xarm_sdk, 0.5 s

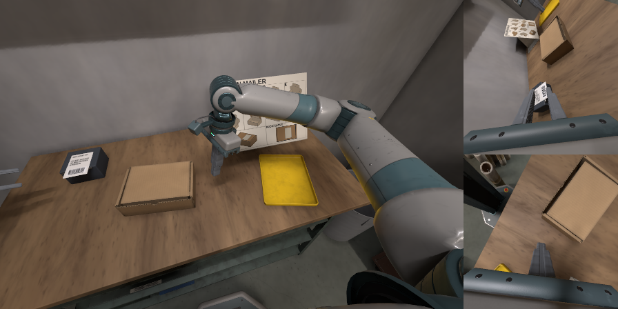R 510 -58 991, -6 16 -99, 93 37 0, 0. L 577 497 1042, 50 -70 -51, -70 2 -71, 30. Base. Head -14 46. Camera 133 -17 1460, 67 -17 -72, -24 -97 0
right.set_servo_cartesian([510.2, -57.7, 990.7, 180.0, -9.9, 111.6])
right.set_gripper_position(0)
left.set_servo_cartesian([577.3, 497.2, 1042.3, -125.7, -28.6, -125.7])
left.set_gripper_position(198)
base.move(0.0, 0.0, 0.0)
head.move(-13.9, 46.0)

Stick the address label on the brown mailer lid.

right.set_servo_cartesian([510.6, -58.9, 990.3, 179.9, -10.0, 111.6])
left.set_servo_cartesian([619.2, 505.1, 988.1, -114.2, -26.2, -131.6])
base.move(0.0, 0.1, 0.0)
head.move(-14.0, 45.9)
